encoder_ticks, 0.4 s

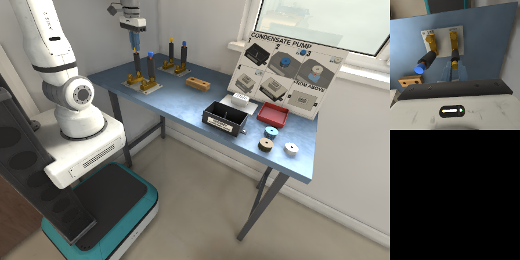R joints -9 -5 119 0 66 9, 411 58 966, 0 0 -100, 0 100 0, 14. Torso joints 335. Camera -177 -624 1222, 67 36 -64, 54 -84 9
1942,1992,3404,2049,2797,2154,14,335

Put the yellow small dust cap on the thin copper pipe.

1943,1997,3406,2049,2790,2154,6,335
